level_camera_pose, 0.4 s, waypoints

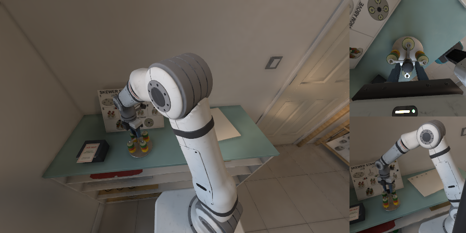R -221 525 414, 0 100 0, 82 0 -57, 40. Base. Camera 671, 0 69 73, 100 0 0
R445631354500600500582500443040 B500500500

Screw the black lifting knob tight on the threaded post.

R445631354500600500596500528040
